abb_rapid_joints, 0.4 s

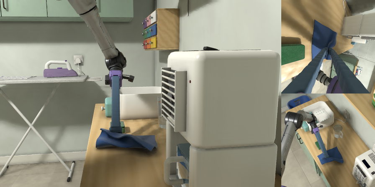R joints 46 72 72 -33 81 -115, 295 -587 62, -79 5 -62, -62 2 79, 2. Torso joints 205. Camera -682 -554 357, 98 -13 -16, -14 -99 -1
MoveAbsJ [46.0,71.7,72.3,-32.6,80.9,-114.8], vmax, fine, tool0;
g_MoveTo 1.8;
Set_torso [205.0];

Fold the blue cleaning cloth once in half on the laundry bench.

MoveAbsJ [41.0,72.3,76.1,-40.5,76.5,-115.5], vmax, fine, tool0;
g_MoveTo 0.0;
